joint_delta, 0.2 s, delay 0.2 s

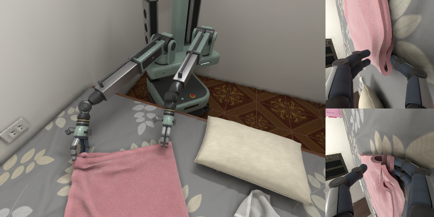R joints 60 82 254 49 -40 119, 578 -832 49, 78 -35 -52, -48 22 -85, 56, tips 0 -37 145, 12 36 146, -12 36 146. L joints -47 83 245 157 32 -151, 666 -420 41, 68 -44 -59, -50 31 -81, 41, tips 0 30 145, 12 -29 147, -12 -29 147. Torso joints 193. Camera 1068 -612 775, -63 28 -73, 39 92 1

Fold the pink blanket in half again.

R516509498483478506502t500499500i500500500m500501500 L498517490519527483502t500500500i500499500m500499500
